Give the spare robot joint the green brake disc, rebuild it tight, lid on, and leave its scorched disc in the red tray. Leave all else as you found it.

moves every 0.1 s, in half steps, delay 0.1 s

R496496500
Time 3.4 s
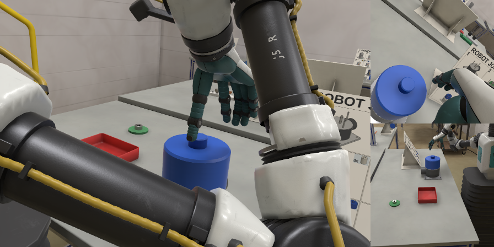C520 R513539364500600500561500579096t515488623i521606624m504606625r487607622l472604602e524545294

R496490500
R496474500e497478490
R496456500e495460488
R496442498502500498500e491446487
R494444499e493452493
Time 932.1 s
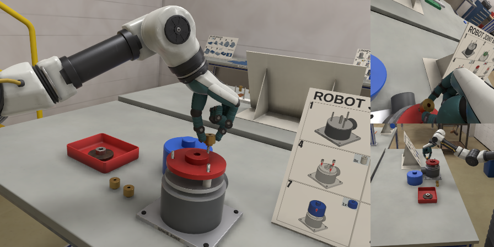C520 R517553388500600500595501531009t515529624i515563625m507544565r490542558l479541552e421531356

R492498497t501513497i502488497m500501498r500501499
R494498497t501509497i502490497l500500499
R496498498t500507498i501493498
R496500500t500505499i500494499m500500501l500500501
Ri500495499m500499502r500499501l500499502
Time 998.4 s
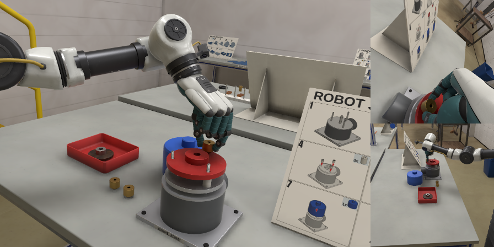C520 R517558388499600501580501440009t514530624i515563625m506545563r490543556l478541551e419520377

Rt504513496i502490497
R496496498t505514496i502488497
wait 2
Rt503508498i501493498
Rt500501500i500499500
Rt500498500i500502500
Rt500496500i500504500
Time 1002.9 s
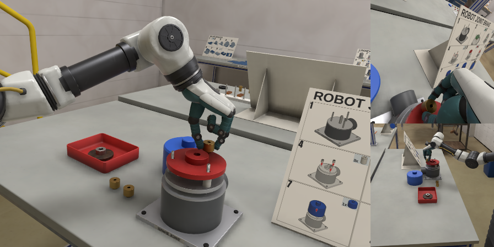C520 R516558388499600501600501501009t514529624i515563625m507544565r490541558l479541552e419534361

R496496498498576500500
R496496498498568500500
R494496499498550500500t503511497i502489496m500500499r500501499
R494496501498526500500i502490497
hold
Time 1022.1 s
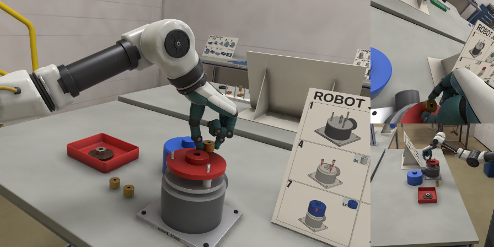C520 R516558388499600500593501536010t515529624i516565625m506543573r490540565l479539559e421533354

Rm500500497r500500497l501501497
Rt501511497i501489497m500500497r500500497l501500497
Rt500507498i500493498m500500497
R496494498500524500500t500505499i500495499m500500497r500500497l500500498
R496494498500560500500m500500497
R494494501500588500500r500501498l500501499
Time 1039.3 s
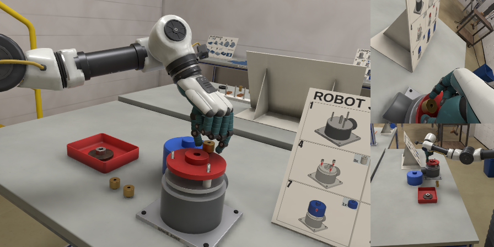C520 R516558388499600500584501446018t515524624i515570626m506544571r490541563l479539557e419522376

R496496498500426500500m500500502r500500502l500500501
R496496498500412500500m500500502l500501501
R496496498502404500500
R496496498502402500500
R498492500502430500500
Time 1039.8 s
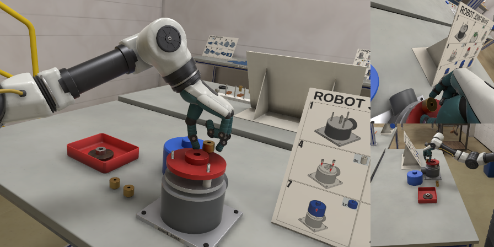C520 R516559388500600499599500514019t515523624i515570626m507544574r490541566l479539559e419535359

hold
hold
hold
R496496498
Rt499504500i499495500
hold
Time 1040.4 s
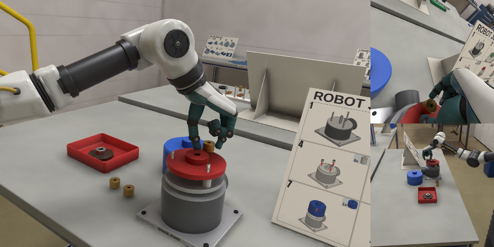C520 R516558388500600500593500536019t516523624i515570626m507544574r490541566l479539559e421533354

Ri500494500
R496496498500498500500t500503501
Rt500503500i500499499
Rt500501500i500495499
Rt500505498i501490497m500500498r500500499l500500499
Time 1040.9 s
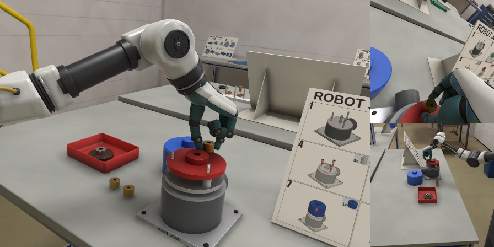C520 R516558388500600500593500536012t515528625i515566626m507544574r490541566l479539559e421533353

R496496500t501510497i503485496m500500497r500500497l500500497
Rt501512496i503484495m500500497l501500497
Rm500500497r500500497
Rt501512497m500500497r500500497l501501498
Rm500500497l500500498
R494496499500514500500m500500497r500500497l500500498
R496496498500550500500m500500497l500500498
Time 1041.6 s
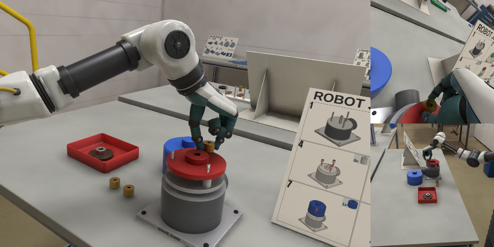C520 R516559388500600500593500536010t515529624i516564625m507544569r490541561l479540555e421533353

R496496500500582500500m500500497r500501497l500501498
R496496500500598500500
R494496503500596500500t503512497m500500497r500501498l500501498
R494496501498582500500
R496496500498570500500
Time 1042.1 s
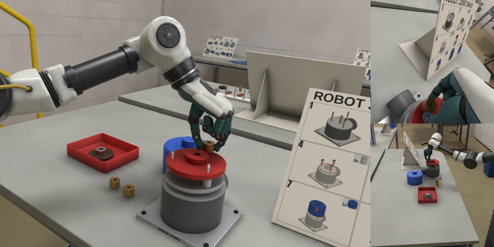C520 R516559388499600501597501475009t513529624i516563625m507544565r490542558l479541552e419532366

R496494498498558500500t504511497i501486496m500501499r500501499l500501499
R494494499498536498500
R494494499498516498500
hold
hold
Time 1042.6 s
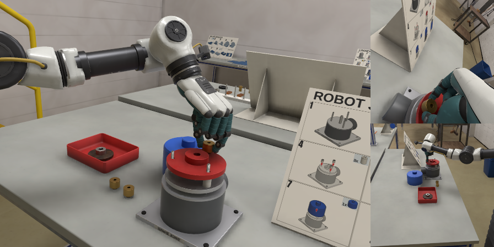C520 R517559388500600500579500439010t515529624i515563625m507545563r490542556l478542551e419521377

hold
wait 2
R492494501
hold
hold
Rt503511497i502487496
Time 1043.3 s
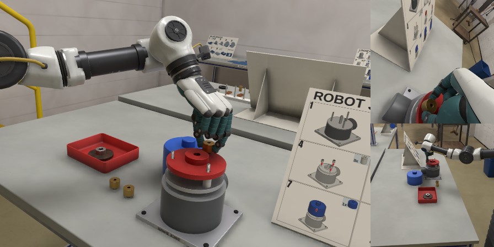C520 R517558388500600500579500439010t515530624i515563625m507545563r490542556l478542551e419521377

Rt502505499i501494499
R494494499t500499500i500501500
Rt500497500i500502500
Rt500495500i500504500
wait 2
Rt500499500i500502499m500499504r500499502l500499503
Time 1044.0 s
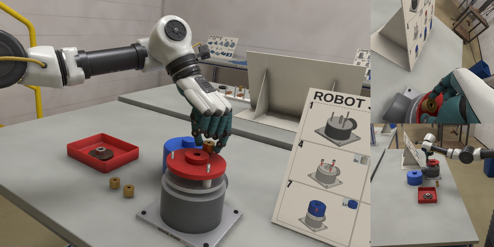C520 R516558388500600500579500439017t515525624i515568626m507545563r490542556l478542551e419520378

Rm500498507r500498506
Ri500501500m500498508l501498506
Rt500499500m499500506l500499504
R494496499502484500500m499501504r500500502l500500503
R496496498502460500500m500500502r500500502l500500502
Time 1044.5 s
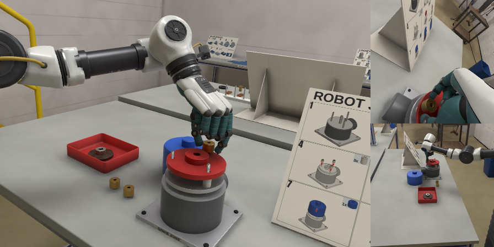C520 R516558388500600500579500439017t515524624i515570625m506543572r490540562l478540557e419520377

R496496496500442500500m500500502
R496494498500430500500r500500502
R494496499500416500500r500500502l500500501
R496496498500406500500
R496496498502400500500
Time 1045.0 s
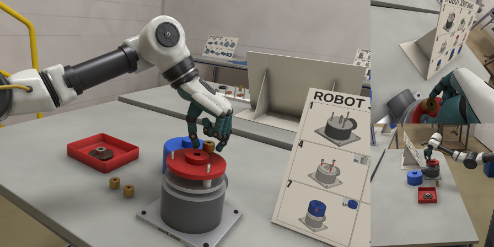C520 R516558388499600500600501492018t515524624i515570626m506543574r490540565l478540559e419533365

R496494498502420500500l501499501
R496494498502456498500
hold
Rt498500501
hold
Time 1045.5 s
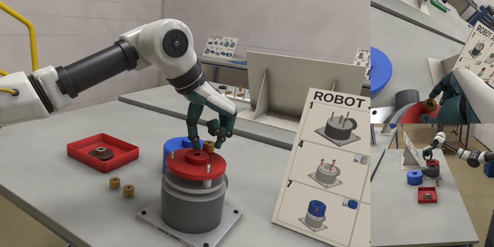C520 R516558388500600500593500536018t516524624i515570626m506543574r490540566l479539560e420534353

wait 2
R498498496
hold
R498498496t498499499
hold
Rt497498499
R498496498
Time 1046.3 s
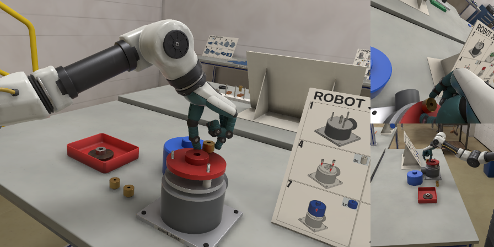C520 R516558388500600500593500536017t517525624i515570626m506543574r490540566l479539560e421534353

Rt498503500i500495500
Rt498503501
Ri500494500
Rt499503500i500499499
Rt499502499i500496499
Rt500506498i501492498m500500499r500500499l500500499
Rt500510497i501487497m500500497r500500497l500500497
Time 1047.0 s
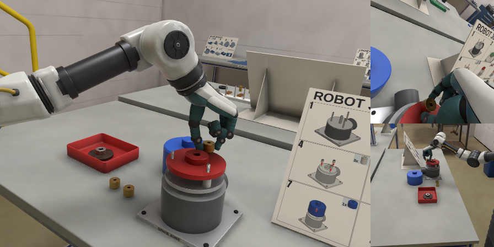C520 R516559388500600500593500536011t516529624i515566625m506543574r490540566l479539559e421534353

Rt500508498i501490497
Rt500503499i501494498m500500497r500500497l501500497
Ri501494499m500500497r500500497l501500497
Rm500500497
Rt500504499m500500497r500500497
R494494501500506502500i501493498m500500497l500501499
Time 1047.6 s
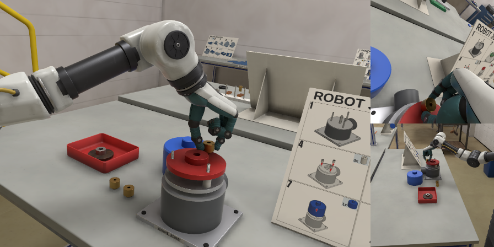C520 R516559388500600500593500536010t516529623i515565626m506543569r491540561l480539555e421534353

R494496499500538502500t500506499i501491498m500500497r499501498l500501499
R496496498500574500500t501507499i502490497m500500497r499501498l500501498
R494496501500596500500t501508498i501489497m500501498
R494494503500598500500t502510497i501489496m500501498r500501498l500501498
R496494502498586500500t503511497i502488496
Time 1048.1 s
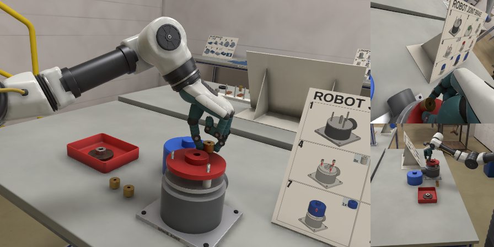C520 R516559387499600501599501487009t514530624i515564625m506544564r490541558l479540552e419534361

R496494502498574498500i502488496m500501499l500501499
R496494500498564498500t503513497i502488497r500501499
R496494500500544498500
hold
hold
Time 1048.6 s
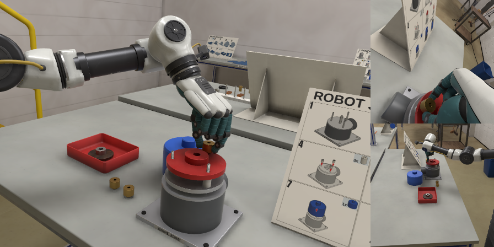C520 R516559387499600501579501439010t514529624i516563625m506545563r490542556l478541551e419522376

Rt505513496r500501499
hold
Rt503508498i501493498
Rt500501500i500499500r500499500
Rt499498500i500502500
Rt500496500i500504500
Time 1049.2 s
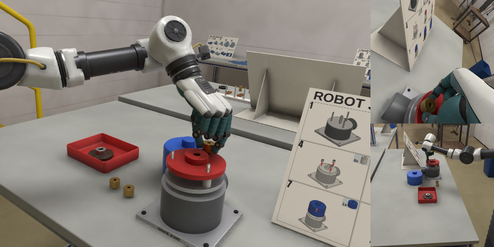C520 R516558387500600501579501439011t514528624i515563625m506545563r490542556l478541551e419521377

R496496500t500496500i500504500
hold
Rt501499500i500503500m500499504r500500503l501498502
Rt501499500m500498507r500499503l500498505
Rm500498508r500499507l500498505
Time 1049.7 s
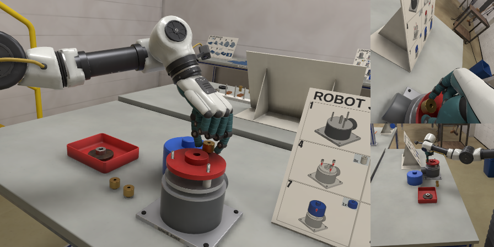C520 R517558388500600501579501439017t514524624i515568625m506544565r490542557l479540552e419521377

R496494498t501499500m500500506
R496494498500490500500m500501504
R496494500500468500500m500500502r500500502l501500502
R494498499500448500500m500500502r500500502
R494496499500434500500
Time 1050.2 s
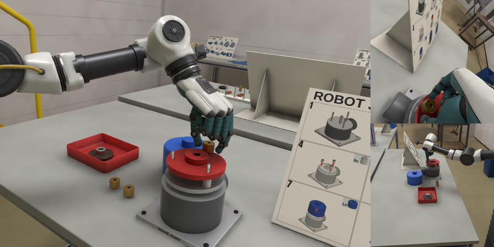C520 R516558388499600500587501450018t515523624i516570625m507543573r490541564l479539557e419524375

R496496498500420500500r500500502l500500502
R496494500500408500500
R496494498502402500500
R496494498502410500500
R498494498502444498500
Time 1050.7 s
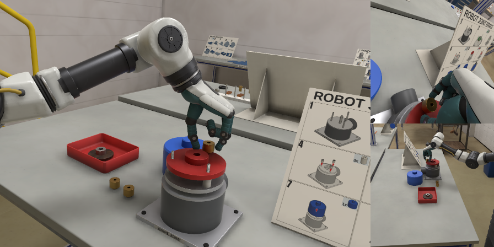C520 R516558388499600499598501521018t515523624i516570625m507543574r490541566l479539560e419534358

hold
R496496500502498500500
Rt498500501
Rt499501501i500498500
Rt499504500i499496500
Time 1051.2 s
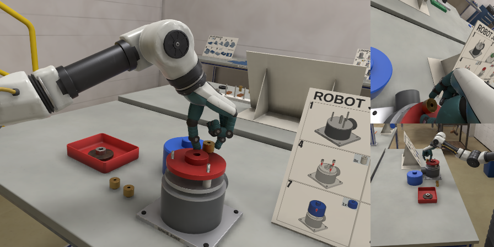C520 R516558388500600500593500536018t516524624i516570625m507543574r490541566l479539560e421534353

Rt499506500i499496500
Rt500506500i500495500
Rt500503499i500497499
Rt501506498i502492498m500500498r500500498l500501498
Rt501511496i502488496m500500497r500500497l501500497
Rt501512496i502487496m500500497l501500497
Rt501513497i502486496m500500497r500500497l501500497
Rt501512497m500500497r499500497
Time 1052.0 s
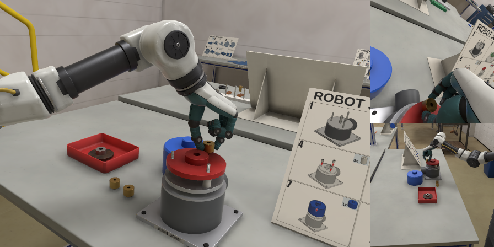C520 R516559388500600500593500536009t515530624i516565625m507544571r491541564l479539557e421534353

Rm500500497l500500498
R496494498500528500500m500500497r500500497l500500498
R496496498500564500500
R496496500500590500500i501487496m500500497r500501497l500501498
R496496502500600500500
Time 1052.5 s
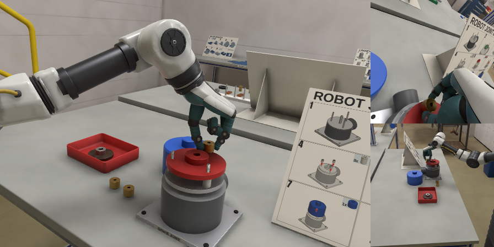C520 R516559388499600500598500518009t514530624i516565625m507544567r490540559l479539554e420535356

R496494500498592500500t503512497m500500497r500501498l500501498
R496494500498578500500
R496494498498568500500
R494494499500550500500t504513496m500501499r499501499l500501499
R494494499
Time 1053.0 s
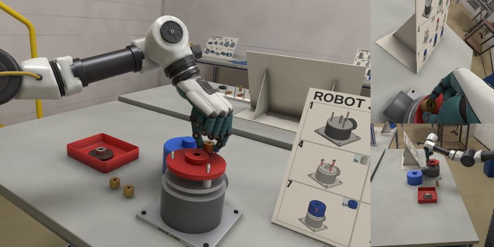C520 R516559388499600501585501448009t514530624i515563625m507544564r490542557l479541551e419525374

R494494499498506498500
hold
hold
R496494498t502508498i501493498
Rt500502500i500498500
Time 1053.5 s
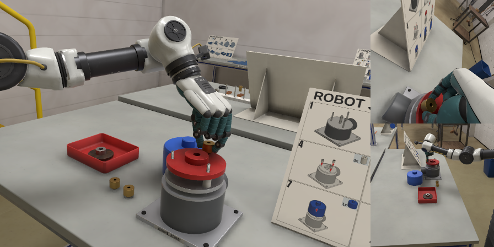C520 R516559388500600500579500439009t514530624i515564625m507545563r490542556l478542551e419521377

Rt500499500i500502500
Rt500497500i500503500
Rt500497500i500503500
hold
Rt500497500m500499503r500499502l500499502
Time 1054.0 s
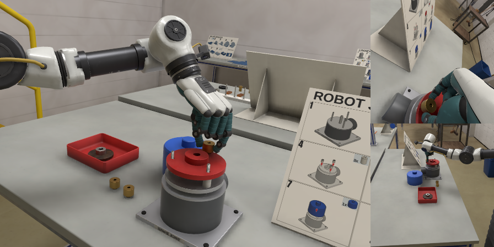C520 R516558388500600500579500439014t514527624i515567625m507545563r490542556l478542551e419521377

Rt501498500i500501500m500499507r501497503l500499503
Rt501498500i500502500m500498507r500499506l501498506
Rm499500506r500499504l500500504
R496496500502492500500m499500505r500500503l500500502
R496496500502470500500m500501503r500500502l500500502
